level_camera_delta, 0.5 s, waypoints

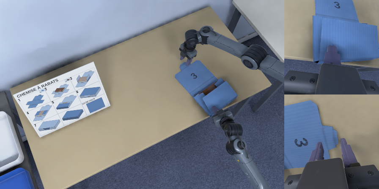R 257 1470 916, -3 100 -7, -60 3 80, 42. L 396 1460 599, -22 58 78, 91 -17 38, 0. Base. Camera 1520, 0 90 43, 100 0 0

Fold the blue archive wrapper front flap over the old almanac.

R500501500500499500500 L499512503498504499500 B500500500
